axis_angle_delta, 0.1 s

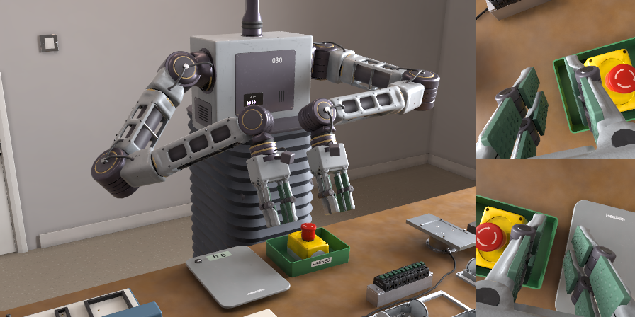R 537 -214 133, 48 1 -88, -5 -100 -3, 32. L 543 -50 130, 51 -5 -86, -5 -100 3, 32. Camera 1443 -804 640, -84 44 -32, 47 88 -1

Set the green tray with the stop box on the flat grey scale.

right position: 0.0 -0.1 -0.7; rotation: -0.81 -0.59 0.00 0.4; gripper: 2.2
left position: 0.0 0.1 -0.6; rotation: 0.65 0.33 0.68 0.1; gripper: 2.2
